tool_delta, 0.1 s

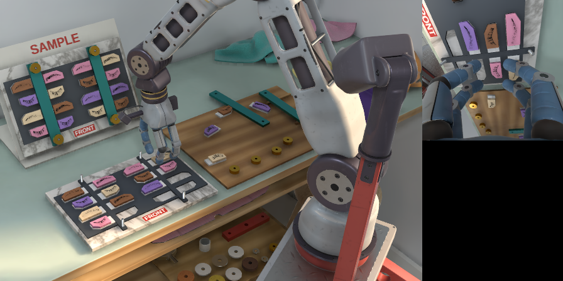R -70 970 1282, 11 99 -2, -50 7 86, 32, tips 18 -24 147, 18 24 147, -18 24 147, -18 -24 146. Base. Camera 1051, 3 59 81, 100 -5 0

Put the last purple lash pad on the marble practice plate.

R469518501503503554499t500500500i500500500m500500500r500500500 B500500500
